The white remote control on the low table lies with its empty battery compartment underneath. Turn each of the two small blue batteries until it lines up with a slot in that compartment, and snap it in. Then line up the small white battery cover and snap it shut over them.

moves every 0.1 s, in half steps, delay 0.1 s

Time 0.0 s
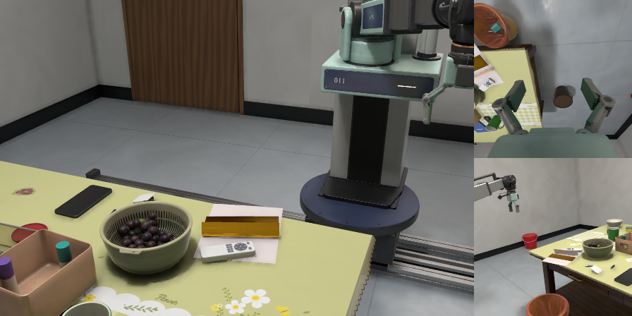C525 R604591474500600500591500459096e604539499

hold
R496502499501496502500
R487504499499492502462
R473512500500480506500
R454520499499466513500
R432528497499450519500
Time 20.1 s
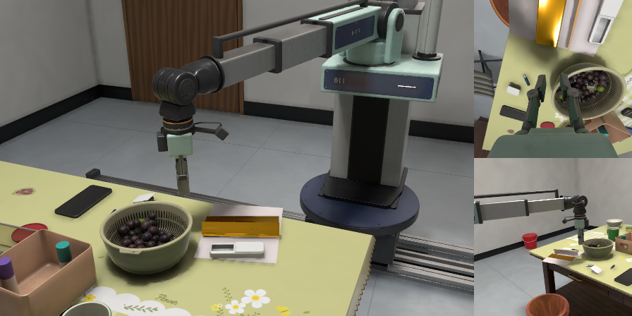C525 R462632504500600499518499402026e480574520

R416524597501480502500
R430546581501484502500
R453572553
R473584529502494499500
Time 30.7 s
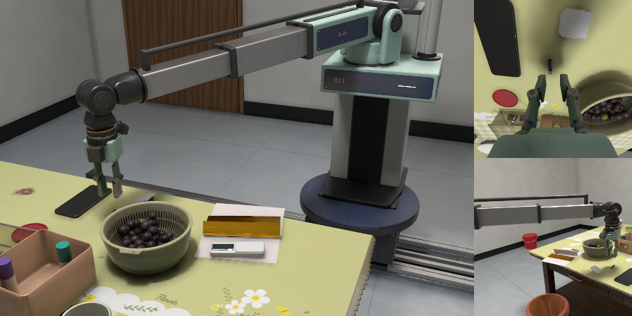C525 R422647512501600499597499476026e441586527

R500532500
hold
hold
R500502500
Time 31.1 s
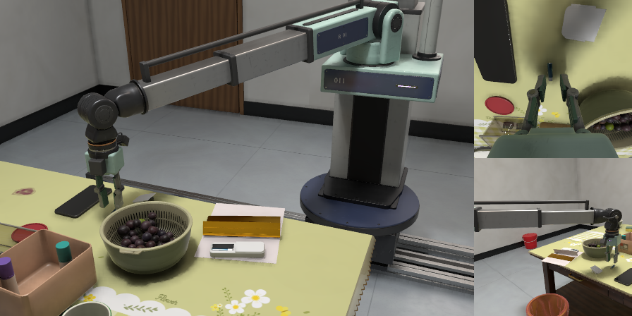C525 R422650512501600499597499476026e441590527

hold
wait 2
R499508502
R495516506
R493528506500502500500
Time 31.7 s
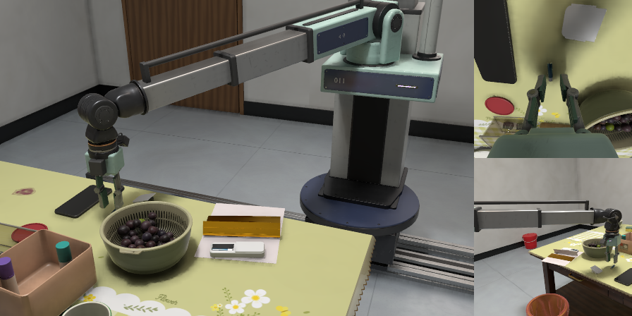C525 R422651512501600499597499476026e441591527

R493534506
R495534504
R497528503
R498518501
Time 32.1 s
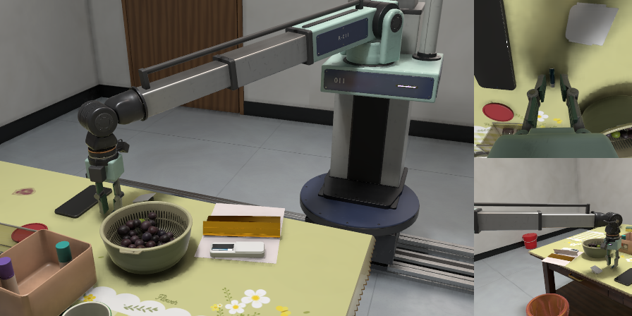C525 R421656513501600499597499475026e440596527

R498510501500500500480
hold
R500500500
hold
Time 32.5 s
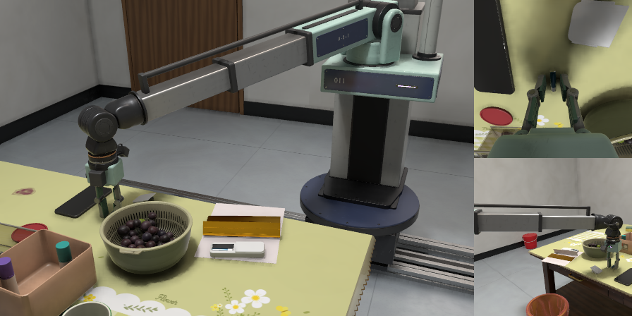C525 R421658513501600499597499475009e439597528

hold
hold
R500498500
R500488500
R500472500
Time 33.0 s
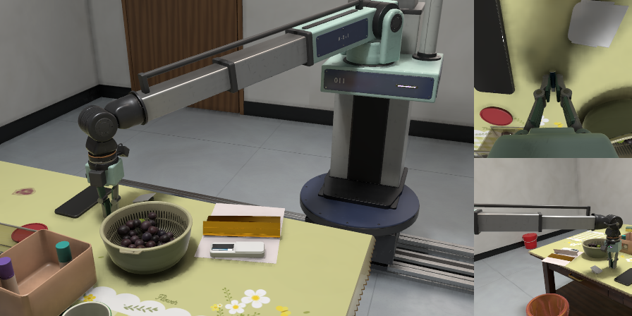C525 R421657513501600499597499475009e440596527

R498442501
R499414498500502500500
R512390490500508500500
R534384480502518499500
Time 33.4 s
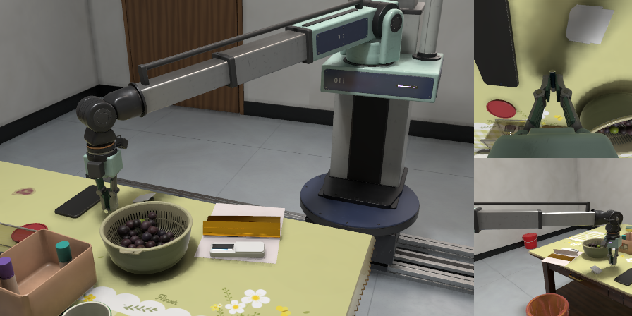C525 R421645512501600499596499474009e440586527

R570412461502538499500
R602448443500554500500
R624478431500568500500
R631490427500574500500
